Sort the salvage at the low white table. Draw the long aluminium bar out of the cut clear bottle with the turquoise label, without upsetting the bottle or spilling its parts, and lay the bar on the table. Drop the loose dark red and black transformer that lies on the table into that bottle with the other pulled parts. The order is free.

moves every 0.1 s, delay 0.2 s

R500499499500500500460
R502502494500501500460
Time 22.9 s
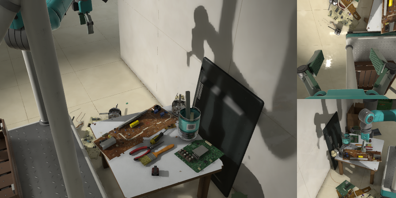C538 R434643557500600500545500411096

R506507486500501500460
R511512479500501500500
R513514474501501500460
R516518468503501500472
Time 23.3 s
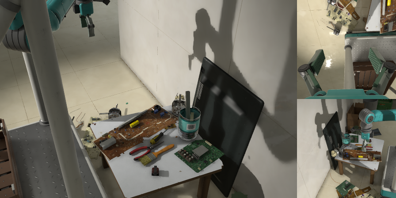C538 R436645553500600500545500410086

R520522462505501500500
R522524458505501499500
R522524457505502498500
R522525457505504497500
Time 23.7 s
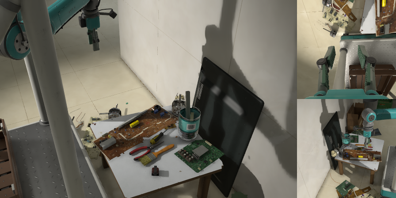C538 R445656536499600506543506410050

R523525457505505496500
R523525457505507495500
R523525457504508494500
R524525456503509494500
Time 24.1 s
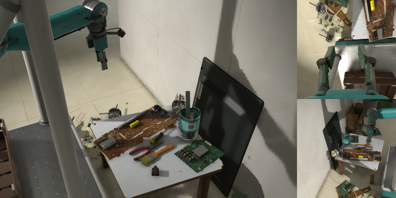C538 R455667517503599514536512408050

R524525456503510493500
R524525457502510492500
R524525456501510491500
R524524456500511491500
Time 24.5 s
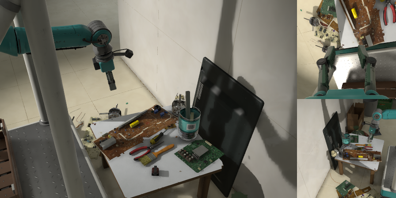C538 R465677501512598518526514404050

R524524456499511491500
R525525456498509490500
R524525455496508490500
R524525456495507490500
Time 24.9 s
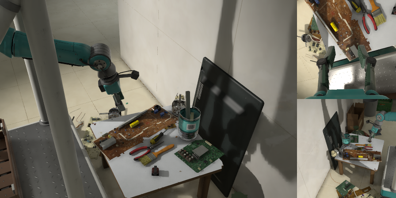C538 R477690480528595516512513402050

R524525457494506491500
R524526458494505492500
R524527460494504494500
R524528463494504496500
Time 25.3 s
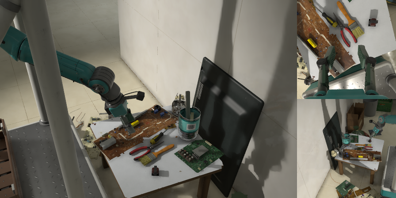C538 R486700464540591508505507400050

R523530466495504499500
R522531472497503502500
R521532479499502504500
R517527486500502504500
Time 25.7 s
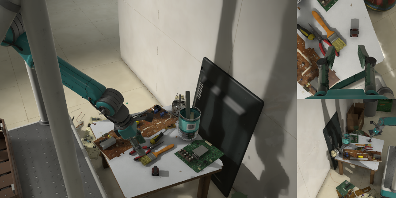C538 R497715447543590500500500400050

R511519493500502501500
R505510498500502500500
hold
hold
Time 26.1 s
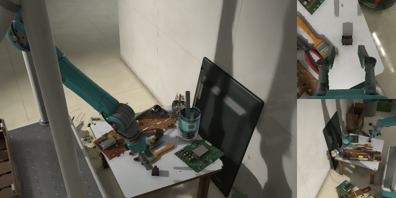C538 R502725443540591499497500400050

R500499500
hold
R502503499
R505510499
R508516499
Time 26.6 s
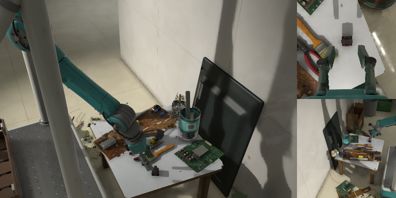C538 R502725443540592499496500400050

R509519499
R508517499
R506514499
R503508500
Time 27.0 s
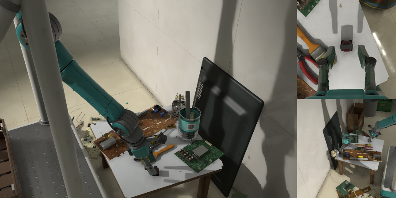C538 R506733443540591499497500400050

R501502500
hold
hold
hold
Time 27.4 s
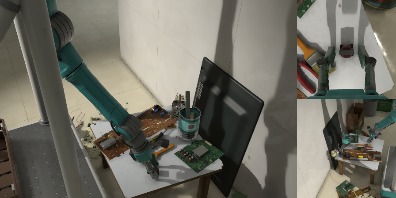C538 R507736443540592499496500400050

R500499500500500500460
R500499500500500499460
R500499500500500499460
R499499500500500500500
hold
R500499500500500500461
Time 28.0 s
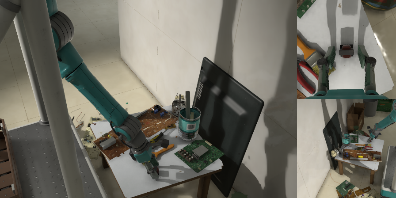C538 R507736443541591499496500400039

hold
R500496500
R500491500
R500483500
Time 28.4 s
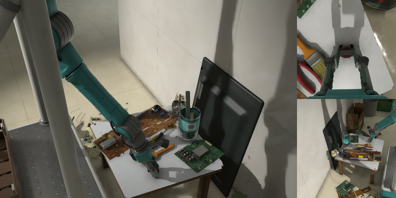C538 R507736443541591499496500400029

R500475501
R502470503
R504469505
R504473505
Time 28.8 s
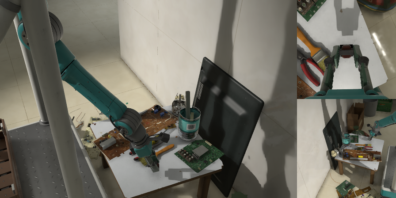C538 R507726444540591499496500400029

R503480504
R502489502
hold
hold
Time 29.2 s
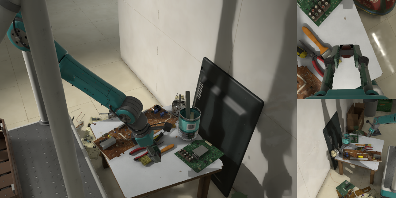C538 R509718445541591498496500400029

R499499500
hold
R501496502500498500500
R504492506499495499500
R506489509498492499500
R508487511497490499500
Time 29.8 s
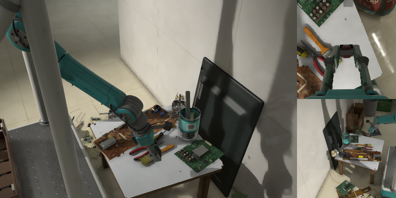C538 R509716446541591499499500400029

R510484514496487499500
R512481516496484499500
R513480517496483499500
R514480518495482499500
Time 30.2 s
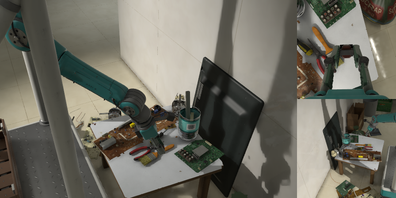C538 R513711452542591501516494401029

R513481518495482499500
R514481518495482499500
R514482519495482499500
R514482519495482499500
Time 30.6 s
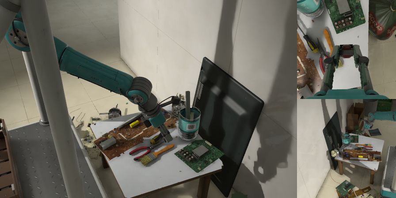C538 R519702459542591505541486410029

R514483520496482499500
R514485520496482500500
R515486521495482500500
R516486521495482500500
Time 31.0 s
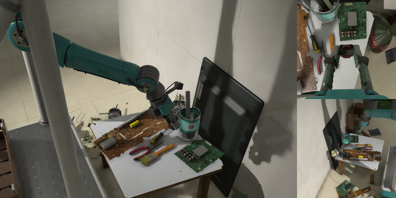C538 R525695468541591510564479426029

R515489521496483501500
R515492522496483502500
R516495522496482503500
R516498523496482504500
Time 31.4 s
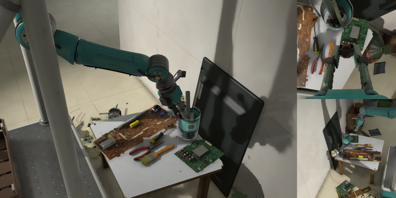C538 R532691477537592513581475447029

R516502524496483505500
R518505525496484506500
R516510522497487508500
R511515516498491509500
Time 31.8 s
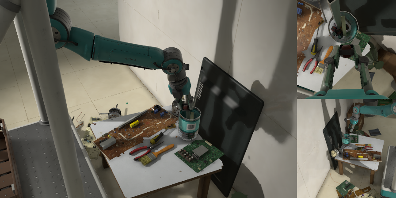C538 R540691488527595515594478472029

R506518509499495507500
R503518504
R501518502500499500500
R501518501
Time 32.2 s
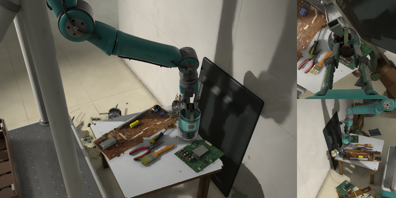C538 R544699494514598515598488484029

R500516501
R500513501
R500508500
R500502500
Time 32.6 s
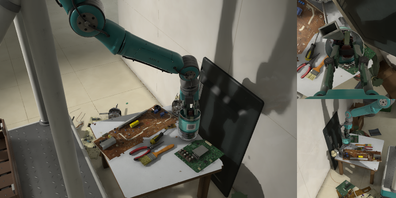C538 R545707495514598515598488485029

hold
hold
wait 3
R499497499
hold
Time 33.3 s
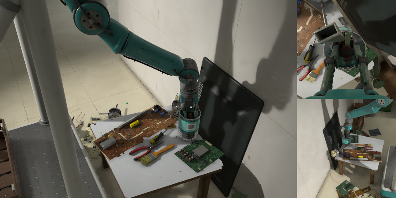C538 R545709495515598515598488485029

hold
R499499500500500500514
R500499500500500500512
hold
hold
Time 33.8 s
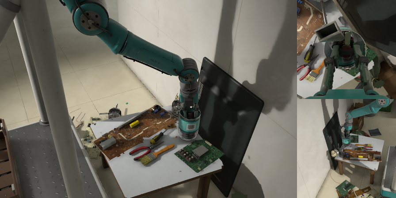C538 R545708495515598515598488485029

hold
R499495500
R498489500
R497480499
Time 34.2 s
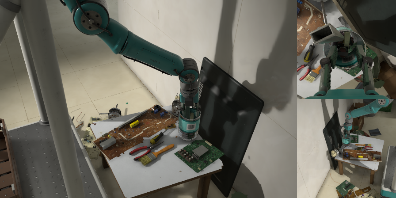C538 R545708495515598515598488485041

R498471498501500500500
R499470499504496502500
R500474502508492503500
R501478503511489504500
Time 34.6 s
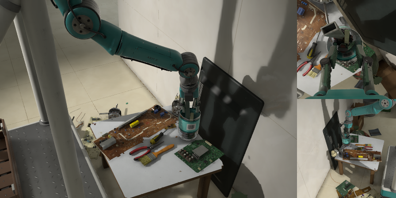C538 R544699494514598516598488486041

R500481504512488504500
R500483504513487505500
R500484505513487505500
R501484504512488504500
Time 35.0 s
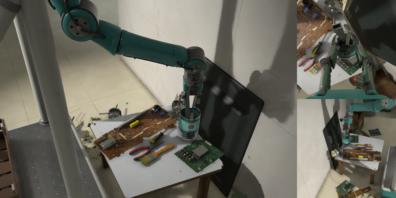C538 R544690496505594533600495501041

R500486503511489504500
R500489502509492503500
R500492502506494502500
R499495501503497501500
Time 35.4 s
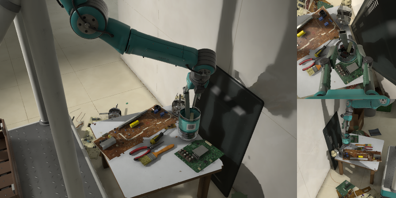C538 R545684498492587549598499518041

R499497500501499501500
hold
hold
R499500500
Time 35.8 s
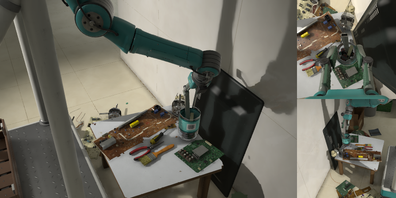C538 R544683498488585552598500521041

R498504503
R497509506500500499500
R496513508500499498500
R495515509
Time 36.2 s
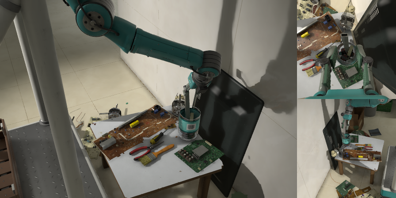C538 R544684499488585552598500522041

R496514510
R497513509
R498510507500500499500
R498507505
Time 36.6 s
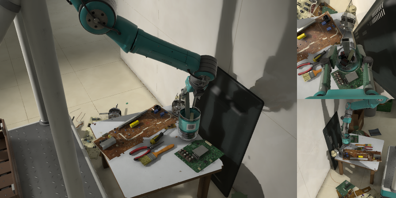C538 R543691503489585552597499522041

R498504503
hold
hold
hold
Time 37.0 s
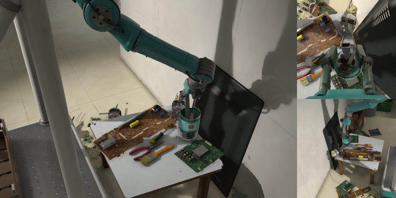C538 R542694505489585552597498523041

R499499500500500500460
hold
hold
hold
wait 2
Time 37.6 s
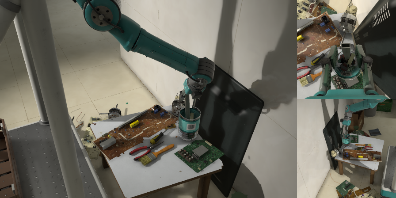C538 R542694505489585552597498523027

hold
hold
R500497500
R499493501
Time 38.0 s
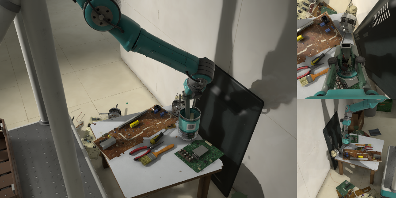C538 R542694505489585552597498523017

R499489502
R498486503
R499483504
R498482504
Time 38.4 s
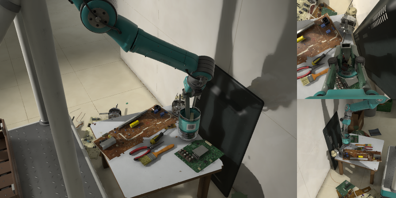C538 R542691506489585552597498523017

R499481504
R498480504
R498478504
R498475504
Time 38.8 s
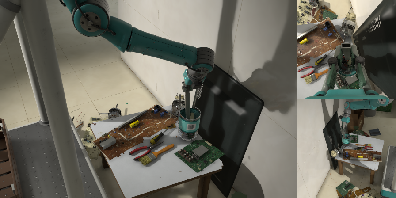C538 R541683508490585552597498522017

R499471504
R499469504
R498468504
R498467504
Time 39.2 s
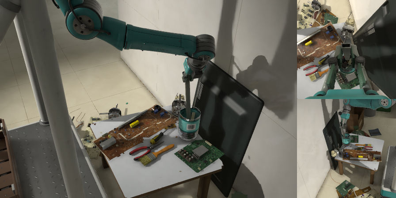C538 R541671510490585551597498522017

R498468503
R499475502
R500482501
R500490501
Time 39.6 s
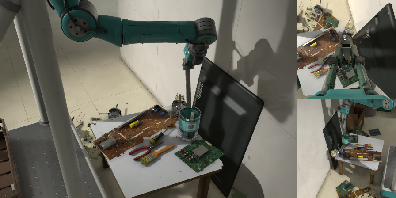C538 R540658511490585551597498522017

hold
hold
hold
hold
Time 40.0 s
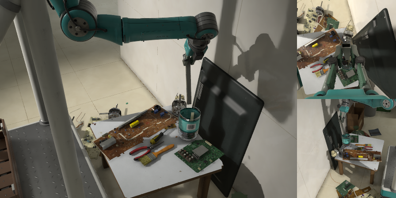C538 R540656511489585552597498523017

hold
hold
R493499495498498498500
R488500489495496496500
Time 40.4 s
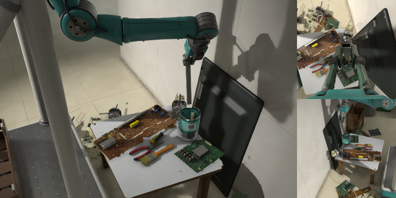C538 R540656511489585552597498523017

R485500487494496495500
R485500487493495495500
R480502483491493493500
R475503479489491491500
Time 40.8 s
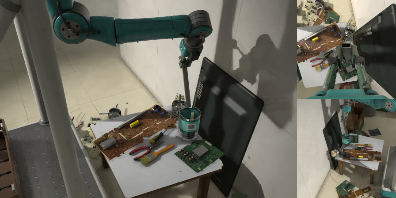C538 R535656507492589545596494528017

R472504476488491490500
R472505476488491490500
R472507476488491491500
R473509476488490491500
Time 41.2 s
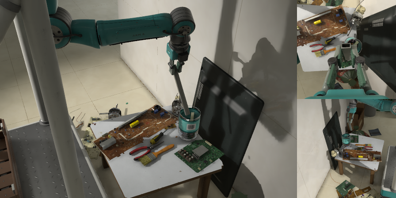C538 R523658496501596527589486543017

R473510476488490490500
R472512476488491490500
R472514476487491490500
R473516476487491490500
